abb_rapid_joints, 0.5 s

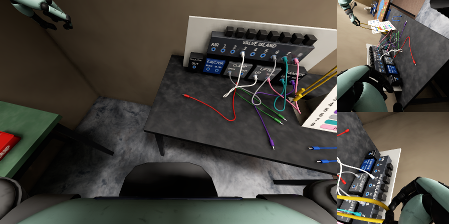R joints 50 120 -26 84 150 -78 -39, 438 -534 430, 39 -36 -85, 69 73 0, 0, tips 14 30 91, 16 44 92, 5 38 53. L joints 70 82 -23 96 150 -101 -27, 477 289 377, 42 -1 -91, 0 100 0, 12, tips 14 -22 90, 14 -57 91, 6 -36 62. Torso joints 257. Base. Head 0 52. Camera 123 0 519, 52 0 -85, 0 -100 0
T_ROB_R: MoveAbsJ [50.3,119.7,-25.7,84.0,149.6,-77.6,-39.4], vmax, fine, tool0;
T_ROB_R: g_MoveTo 0.0;
T_ROB_R: Set_thumb [14.4,30.4,91.3];
T_ROB_R: Set_index [15.8,43.7,92.4];
T_ROB_R: Set_middle [5.3,37.7,52.6];
T_ROB_L: MoveAbsJ [70.1,82.2,-23.4,96.4,149.5,-101.4,-26.9], vmax, fine, tool0;
T_ROB_L: g_MoveTo 11.9;
T_ROB_L: Set_thumb [14.3,-22.2,90.3];
T_ROB_L: Set_index [14.3,-56.9,91.5];
T_ROB_L: Set_middle [5.5,-36.4,62.0];
Set_torso [257.3];
Set_base [0.0,0.0,0.0];
Set_head [0.1,52.0];

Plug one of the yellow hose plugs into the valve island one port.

T_ROB_R: MoveAbsJ [53.2,115.9,-22.1,90.1,141.3,-79.7,-26.5], vmax, fine, tool0;
T_ROB_R: g_MoveTo 0.2;
T_ROB_R: Set_thumb [15.6,39.7,86.2];
T_ROB_R: Set_index [18.1,34.7,86.3];
T_ROB_L: g_MoveTo 12.2;
T_ROB_L: Set_thumb [14.3,-22.3,90.3];
T_ROB_L: Set_index [14.2,-57.3,91.4];
T_ROB_L: Set_middle [5.5,-36.8,61.6];
Set_base [0.0,0.1,0.0];
